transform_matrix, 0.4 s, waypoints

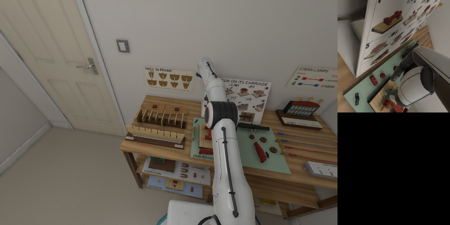R 734 -26 909, -43 14 -89, 18 -95 -24, 11, tips 21 43 177, 22 89 178, 9 62 105, -14 57 93, -31 55 85. Base. Camera 24 167 1538, 71 9 -70, 13 -99 0
matrix: 0.885 0.184 -0.427 0.734 0.265 -0.954 0.138 -0.026 -0.382 -0.235 -0.894 0.909; gripper: 0.011; thumb: 0.021 0.043 0.177; index: 0.022 0.089 0.178; middle: 0.009 0.062 0.105; ring: -0.014 0.057 0.093; little: -0.031 0.055 0.085
base: 0.000 0.000 0.000

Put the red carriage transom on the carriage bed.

matrix: 0.940 -0.065 -0.334 0.737 -0.061 -0.998 0.023 -0.026 -0.335 -0.001 -0.942 0.824; gripper: 0.010; index: 0.021 0.089 0.178; middle: 0.009 0.061 0.105; ring: -0.014 0.057 0.094; little: -0.030 0.056 0.085
